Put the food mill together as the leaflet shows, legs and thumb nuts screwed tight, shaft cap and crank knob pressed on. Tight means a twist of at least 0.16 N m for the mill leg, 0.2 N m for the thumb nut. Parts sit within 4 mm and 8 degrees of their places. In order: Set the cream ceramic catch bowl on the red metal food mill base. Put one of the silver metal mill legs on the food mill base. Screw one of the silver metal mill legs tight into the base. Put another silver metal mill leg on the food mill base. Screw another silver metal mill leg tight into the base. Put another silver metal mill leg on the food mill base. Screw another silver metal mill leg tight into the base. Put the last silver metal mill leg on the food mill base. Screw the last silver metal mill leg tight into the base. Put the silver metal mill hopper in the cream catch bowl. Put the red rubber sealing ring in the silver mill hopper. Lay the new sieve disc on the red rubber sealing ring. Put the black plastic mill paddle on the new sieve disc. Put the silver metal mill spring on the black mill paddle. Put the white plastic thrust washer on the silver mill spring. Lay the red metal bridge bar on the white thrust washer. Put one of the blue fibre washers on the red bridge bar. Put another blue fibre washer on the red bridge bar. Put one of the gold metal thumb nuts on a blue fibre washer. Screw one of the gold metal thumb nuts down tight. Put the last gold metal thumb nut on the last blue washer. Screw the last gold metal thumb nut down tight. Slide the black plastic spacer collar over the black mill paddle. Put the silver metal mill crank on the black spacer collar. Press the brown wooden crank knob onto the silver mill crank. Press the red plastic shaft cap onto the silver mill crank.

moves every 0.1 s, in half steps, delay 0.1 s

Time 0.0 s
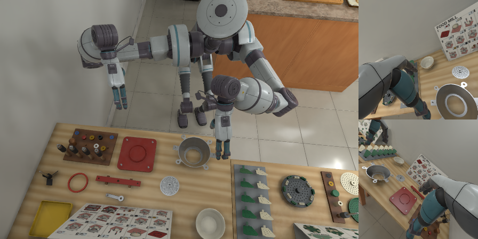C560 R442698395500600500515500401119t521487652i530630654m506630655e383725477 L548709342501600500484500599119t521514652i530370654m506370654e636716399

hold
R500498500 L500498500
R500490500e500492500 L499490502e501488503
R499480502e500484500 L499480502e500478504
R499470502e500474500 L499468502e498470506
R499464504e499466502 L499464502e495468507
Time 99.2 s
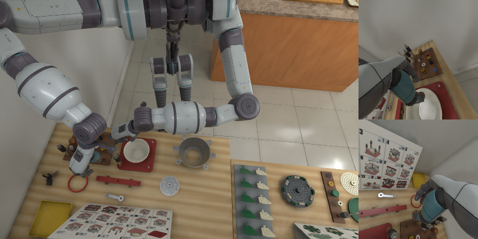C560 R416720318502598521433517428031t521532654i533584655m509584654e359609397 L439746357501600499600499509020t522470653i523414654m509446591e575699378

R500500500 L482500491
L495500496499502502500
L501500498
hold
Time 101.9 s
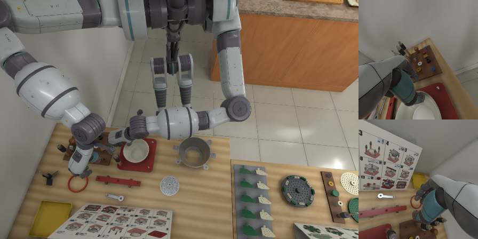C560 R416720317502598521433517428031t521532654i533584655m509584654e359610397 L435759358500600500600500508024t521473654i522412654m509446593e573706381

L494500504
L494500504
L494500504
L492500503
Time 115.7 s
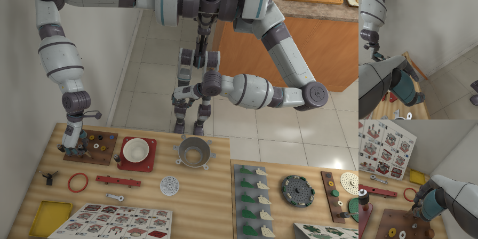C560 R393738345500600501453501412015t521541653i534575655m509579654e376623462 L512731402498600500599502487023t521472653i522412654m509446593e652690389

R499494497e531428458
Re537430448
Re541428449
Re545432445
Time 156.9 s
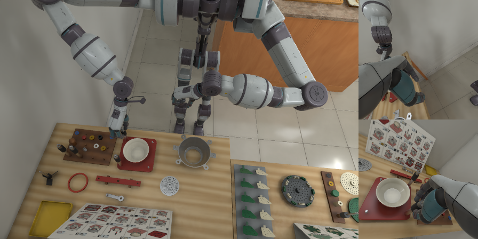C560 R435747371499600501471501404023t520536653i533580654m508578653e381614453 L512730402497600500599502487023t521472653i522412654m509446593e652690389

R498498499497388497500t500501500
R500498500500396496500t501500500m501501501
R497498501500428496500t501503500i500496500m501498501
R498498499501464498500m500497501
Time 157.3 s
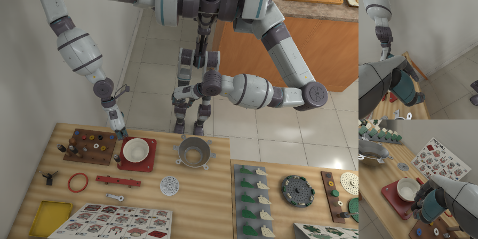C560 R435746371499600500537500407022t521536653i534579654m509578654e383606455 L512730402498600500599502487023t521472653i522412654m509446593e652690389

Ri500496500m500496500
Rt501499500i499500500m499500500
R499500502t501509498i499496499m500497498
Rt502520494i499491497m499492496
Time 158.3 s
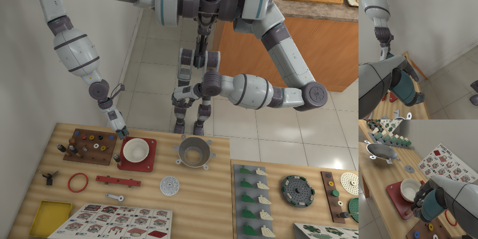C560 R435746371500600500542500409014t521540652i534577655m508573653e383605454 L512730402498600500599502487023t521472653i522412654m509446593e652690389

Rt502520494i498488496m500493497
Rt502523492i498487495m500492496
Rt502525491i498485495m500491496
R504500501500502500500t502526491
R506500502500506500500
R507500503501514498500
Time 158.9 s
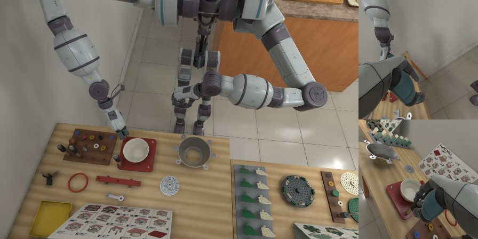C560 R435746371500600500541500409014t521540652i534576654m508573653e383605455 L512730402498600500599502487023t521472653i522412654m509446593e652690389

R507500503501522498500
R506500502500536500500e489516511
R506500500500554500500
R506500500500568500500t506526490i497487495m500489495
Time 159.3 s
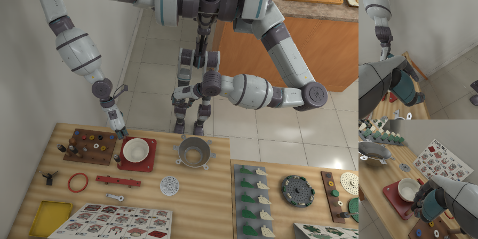C560 R435746371500600500522500403014t518540652i534576654m509574654e381609457 L512730402498600500599502487023t521472653i522412654m509446593e652690389

R506500500502574501500
R504500500502574501500e499534474
R507502498502572501500
R507502498499572502500
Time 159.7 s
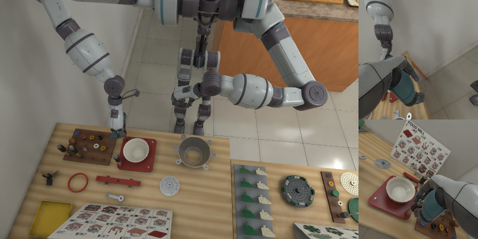C560 R435746371500600500473500404014t519540652i534576654m509574653e380616454 L512730402498600500599502487023t521472653i522412654m509446593e652690389

R505502498499574502500t507526491
R506502496502574501500e536504418
R504502495502574501500
R504502495502574501500
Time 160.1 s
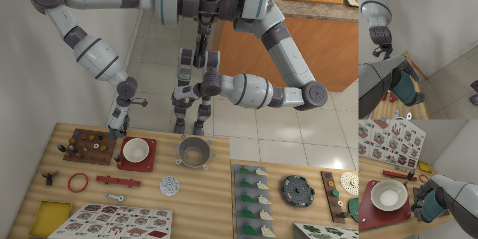C560 R436746371501600500429500429014t518540652i534575654m509575654e385618440 L512730402498600499599502487023t521472653i522412654m509446593e652690389

R502502494502574501500t510526491m499488495
R501502496502574501500
R501502496502574501500t514526491
R501500496502562501500
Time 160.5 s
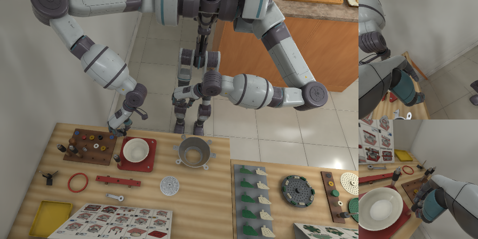C560 R436746371501600499404500472013t513541651i534574654m509575654e392620429 L512730402498600500599502487023t521472653i522412654m509446593e652690389

R501500498504536501500
R500500500500480500500t518525491m499486494
hold
hold
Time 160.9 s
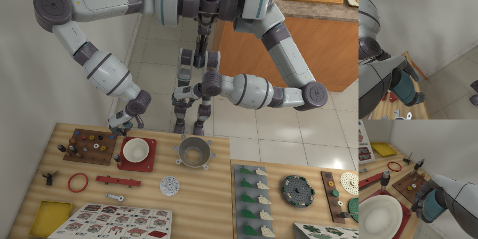C560 R436746371500600500402500480013t515541651i534575654m509575654e392620429 L513730402498600500599502487023t521472653i522412654m509446593e652690389

hold
Rt517526491i497487496
Rt509513497i498493498m499494498 L514498491
Rt501500500i500499500m500499500 L537490482
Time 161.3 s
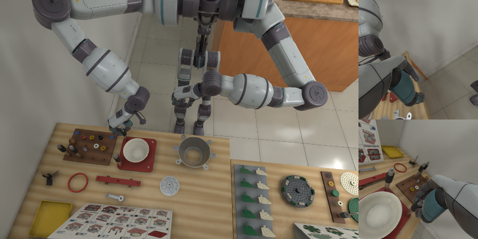C560 R436746371500600499402500478013t516541652i534575654m509574654e392620429 L512730402498600500599502487023t521472653i522412654m509446593e653690389

Rt500499500i500501500m500501500 L565480470501498498500
L587476459503498499500
Rt501500500i500501500m500501500 L589476457
Ri500501500m500501500 L579480462503500499500
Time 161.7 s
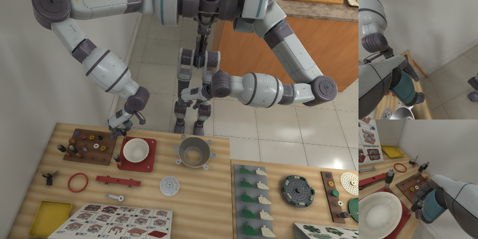C560 R436746371501600499402500479017t514539652i534576654m509576654e392620428 L526726396498600500599502488023t521472653i522412654m509446593e668683397

Rt502496500i500505500m500505500 L556484472
Rt505493501i499508500m501508500 L535488481
R498488499t505494501m501508500 L519494490
R498462499t504497501i500503500m500504500
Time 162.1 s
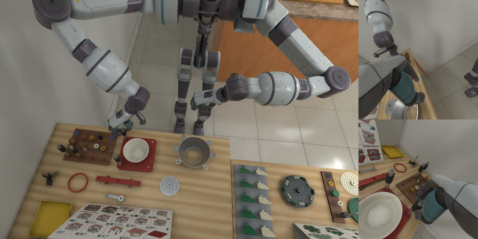C560 R436746371501600499402500479028t518534652i534583654m509582654e392620428 L537723391498600501599502487023t521472653i522412654m509446593e675679402

R496434499t502497500i500502500m500502500
R491414496500496500500m500501500
R469424486500488500500t501498500
R437456469500478500500
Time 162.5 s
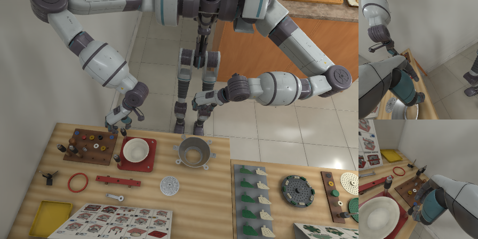C560 R435733370501600499403501477034t521530653i534586654m509586654e388613438 L537723391499600501599502487023t521472653i522412654m509446593e675679402

R407486457500470500500
R397496456500466500500
R395494455500464500500
R396492458498464499500 L500500500
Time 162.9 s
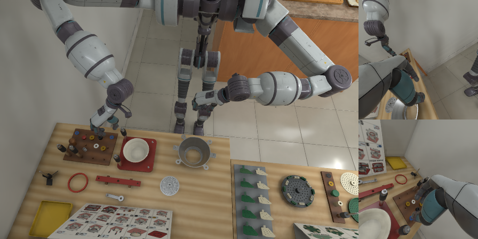C560 R417729362501600500409501458035t521530653i534586654m509586654e381615453 L537723391499600501599501487023t521472653i522412654m509446593e675679402

R398492458497464501500
R397494460497464501500
R397498460497464501500
R397500462497466501500e480530550
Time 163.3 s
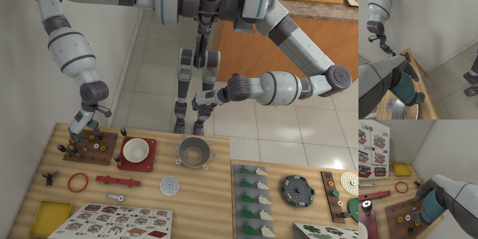C560 R397728354501600501423501436035t521530653i534586654m509586654e375619465 L537723391499600501599501487023t521472653i522412654m509446593e675679402

R406500466497470501500e485528539
R420502473498474499500e490520526
R439502481498480499500
R459504489497486501500
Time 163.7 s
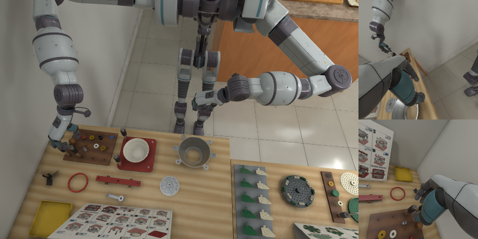C560 R380728348501600501437501422035t521530653i534586654m509586654e374622470 L537723391499600501599501487023t521472653i522412654m509446593e675679402

R477502493497492501500
hold
hold
R500500500
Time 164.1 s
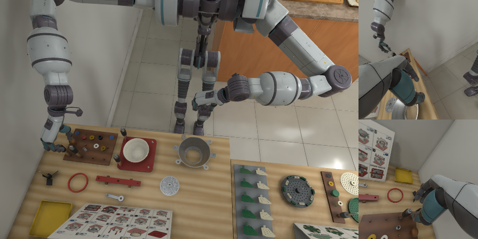C560 R375728347500600500441500419035t521530653i534586654m509586654e373623471 L537723391499600501599501487023t521472653i522412654m509446593e675679402

hold
R500504500
R508524501
R516546502
R515558499500498500500
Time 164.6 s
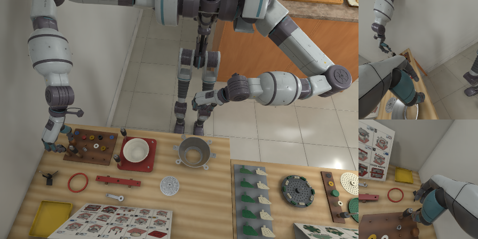C560 R377733348500600500441500419035t521530653i534586654m509586654e374624469 L537723391499600501599501487023t521472653i522412654m509446593e675679402

R510558497498498499500
R503558499
R501556503
R501544503
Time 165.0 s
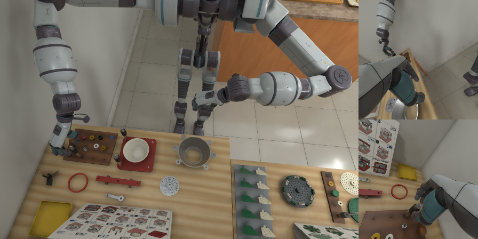C560 R378744347500600500442500419035t521530653i534586654m509586654e374626463 L537723391499600501599501487023t521472653i522412654m509446593e675679402

R500528500
R500512500
R500504500
hold
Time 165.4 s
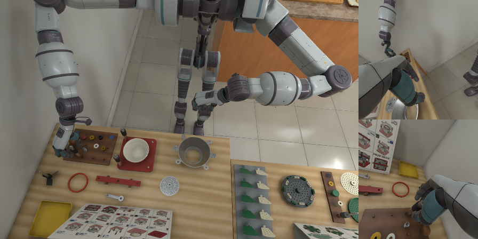C560 R378748347500600500442500419035t521530653i534586654m509586654e375627462 L537723391499600501599501487023t521472653i522412654m509446593e675679402

hold
R498500499t500503500i500498500m500497500
Rt500505500i500496500m500495500
R498500499502500501500
Rt500504500i500496500m500495500
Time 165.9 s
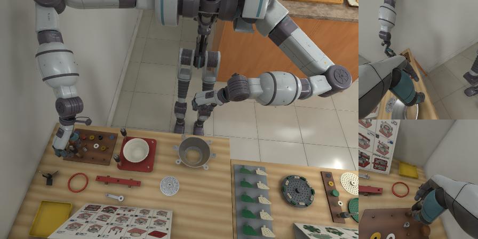C560 R378748347500600500442500419028t521534653i534583654m509582654e375627461 L537723391499600501599501487023t521472653i522412654m509446593e675679402

Rt500503500i500496500m500495500
Rt500503500i500496500m500495500
Rt500503500i500496500m500495500
Rt500499500i500496500m499500500
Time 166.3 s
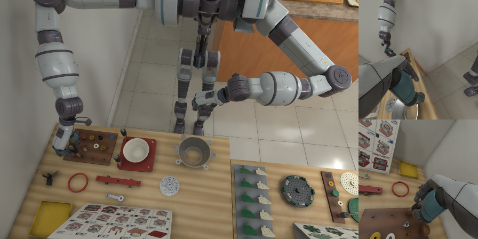C560 R378748347500600500442500419020t521536653i534578654m509577655e375627461 L537723391499600501599501487023t521472653i522412654m509446593e675679402

Ri500496500m500501500
R500500500i500496500
Ri500496500
Ri500498500
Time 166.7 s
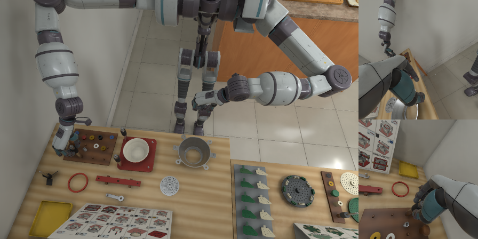C560 R378748347500600500442500419020t521535653i534574655m509578655e375627461 L537723391499600501599501487023t521472653i522412654m509446593e675679402

Rt500505499m500498499
Rt501508499i499499499m500496499
hold
Ri499497499
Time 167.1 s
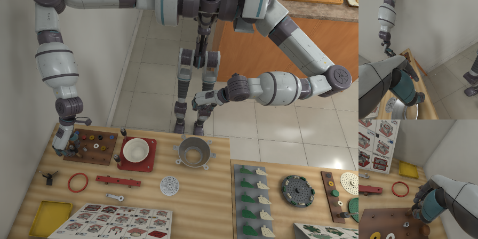C560 R378748347500600500442500419017t521537653i534574654m509577654e375627461 L537723391499600501599501487023t521472653i522412654m509446593e675679402

Rt501507498i499495498m499496498
Rt501508498m499495498
hold
Rt501509498i499495499
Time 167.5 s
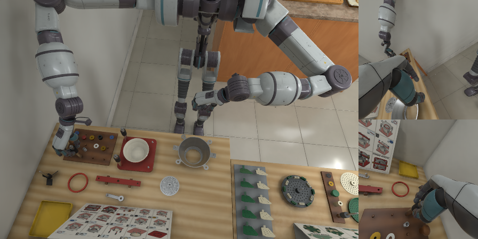C560 R378748347500600500442500419017t522537653i533574654m509576654e375627461 L537723391499600501599501487023t521472653i522412654m509446593e675679402

R500498500
R500488500
R500478500
R500466500
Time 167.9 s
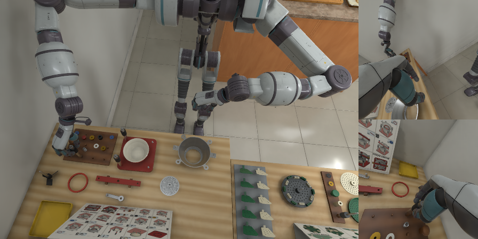C560 R378746347500600500442500419017t521537653i533574655m509576654e375626462 L537723390499600501599501487023t521472653i522412654m509446593e675679402

R499458502
R504436501500498500500t500510497i499494498m500495498
R510414502500496500500t500512497m500494498
R521398502500494500500t500513497i499493498
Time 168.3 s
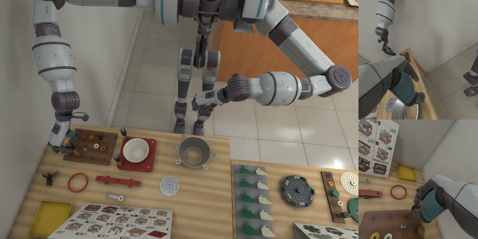C560 R378734347500600500443500418016t521538653i533573654m509576654e374624468 L537723390499600501599501487023t521472653i522412654m509446593e675679402

R530394505500494500500t501513497
R548398508502494501500
R565406510502494501500
R580418510502494501500
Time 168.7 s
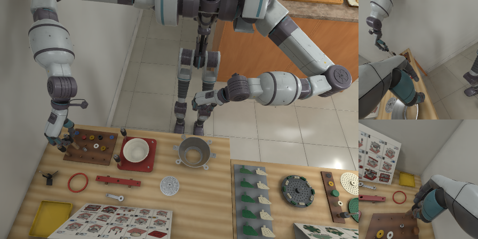C560 R387714349500600500446499416016t521538653i533573655m509576654e373620476 L537723391499600501599501487023t521472653i522412654m509446593e675679402

R593432510503492499500
R603450512503492499500e508472490
R610466515501492498500
R614482516500494500500
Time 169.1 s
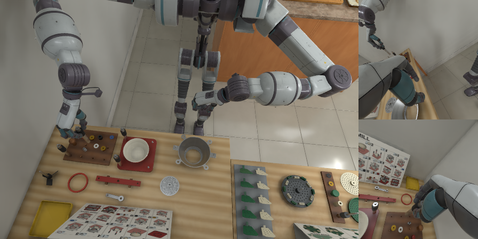C560 R407703351500600500450500413016t521538653i533573655m509576654e374615475 L537723391499600501599501487023t521472653i522412654m509446593e675679402

R616490515502494501500
R616504517503494499500
R616514517501492498500
R611524519501492498500
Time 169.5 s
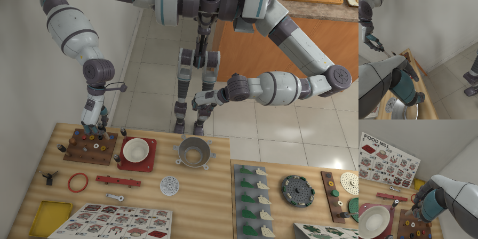C560 R430703354499600500454500411016t521538653i533573655m509576654e379607466 L537723391499600501599501487023t521472653i522412654m509446593e675679402

R608530520501492498500
R605540522501494498500
R605548523501494498500
R598558525501494498500
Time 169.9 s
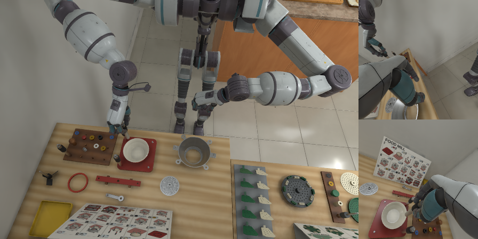C560 R451710358500600500458500409016t521538653i533573655m509576654e386602450 L537723391499600501599501487023t521472653i522412654m509446593e675679402

R591566527500494500500
R577576528500492500500e532530418
R566580530501492498500
R545578528501494498500
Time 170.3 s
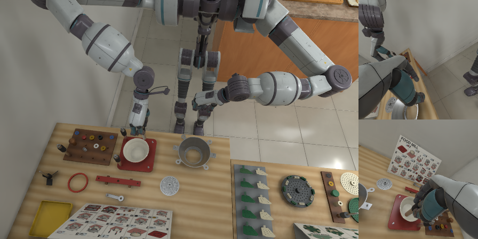C560 R467725364499600500463500407016t521538653i533573655m509576654e393607434 L537723390499600501599501487023t521472653i522412654m509446593e675678402

R527568523501496498500
R513548516
R506530511
R502512507500498500500
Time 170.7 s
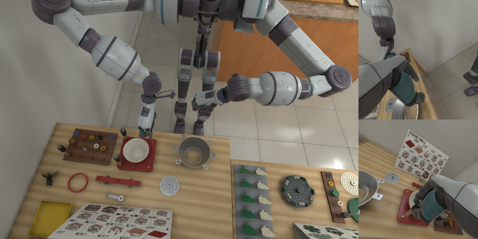C560 R471736367500600500464500407016t521538653i533573655m509576654e395613427 L537723390499600501599501487023t521472653i522412654m509446593e675678402

R501504503
hold
R500500500
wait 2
R501516498498500499500
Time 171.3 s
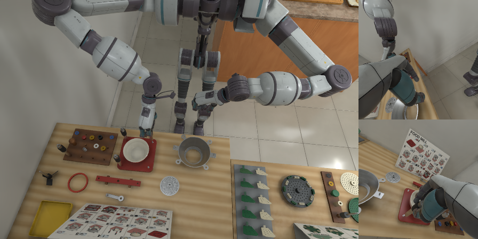C560 R471736367500600500465500406016t521538653i533573655m509576654e395614427 L537723391499600501599501487023t521472653i522412654m509446593e675678402

R501532496
R501538496
R500526496
hold
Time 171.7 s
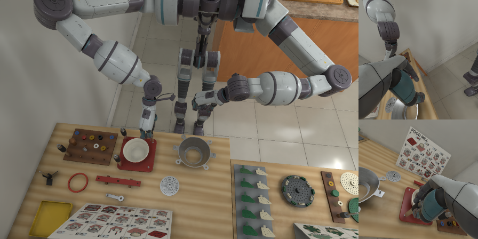C560 R472742367500600500465500406016t521538653i533573655m509576654e396618424 L537723391499600501599501487023t521472653i522412654m509446593e675678402

R499504502
hold
hold
hold
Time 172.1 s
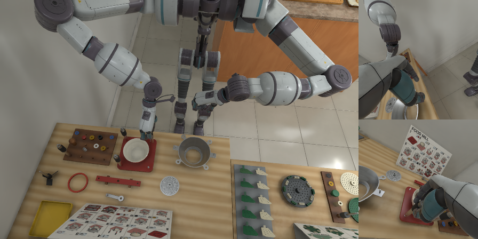C560 R471743367500600500465500406016t521538653i533573655m509576654e396618424 L537723391499600501599501487023t521472653i522412654m509446593e675678402

R501502498
R503506499
R502510501
R499498502
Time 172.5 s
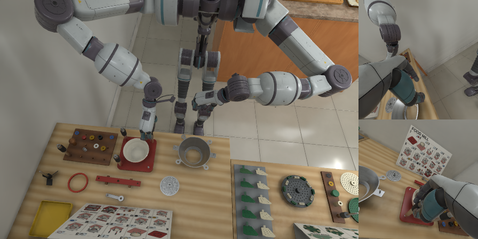C560 R472743367500600499465499406016t521538653i533573655m509576654e396619423 L537723391499600501599501487023t521472653i522412654m509446593e675678402

hold
hold
hold
hold
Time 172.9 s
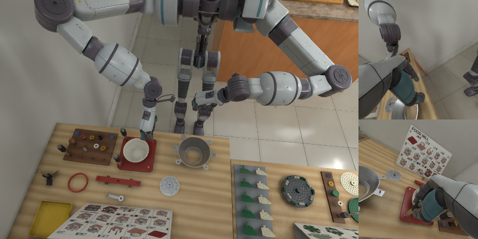C560 R471743367500600500465500406016t521538653i533573655m509576654e396618424 L537723391499600501599501487023t521472653i522412654m509446593e675679402

hold
R502498501
R504496501
R504498501
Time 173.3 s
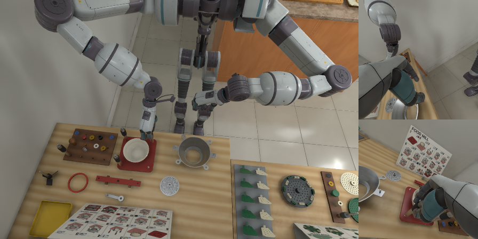C560 R472743367500600500465500406016t521538653i533573655m509576654e396618424 L537723391499600501599501487023t521472653i522412654m509446593e675678402

R503504499
R500510500
R500512500
R500510500
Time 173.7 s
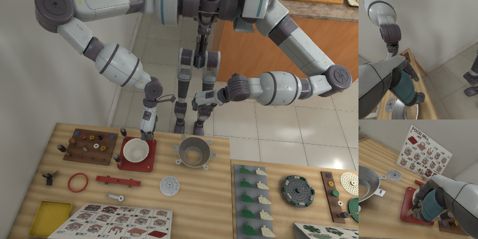C560 R472744367500600500465500406016t521538653i533573655m509576654e396619423 L537723391499600501599501487023t521472653i522412654m509446593e675678402

R500510500
R500512500
R500500500
hold
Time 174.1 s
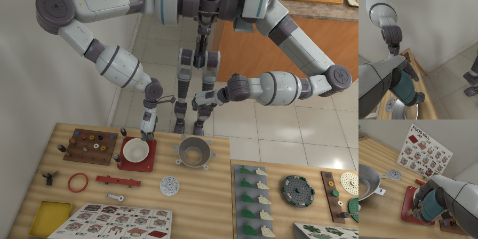C560 R472745367500600499465499406016t521538653i533572654m509576654e397620422 L537723391499600501599501487023t521472653i522412654m509446593e675678402

hold
hold
hold
hold
hold
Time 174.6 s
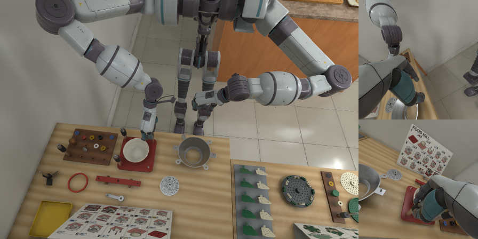C560 R472745367500600500465500406016t521538653i533572654m509576654e397620422 L537723391499600501599501487023t521472653i522412654m509446593e675678402

R501502498
R501504498
R500506500
hold
R498506499501500498500
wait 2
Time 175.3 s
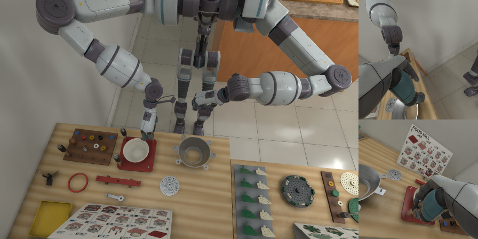C560 R472745367501600500465500406016t521538653i533572654m509576654e396620423 L537723391499600501599501487023t521472653i522412654m509446593e675678402

R500504500
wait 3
R498508499
R497510501499500502500
hold
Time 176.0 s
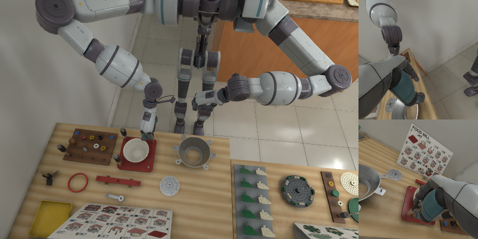C560 R472745367501600499465500406015t521538653i533572654m509575654e396620423 L537723391499600501599501487023t521472653i522412654m509446593e675678402

R498508499
hold
hold
hold
hold
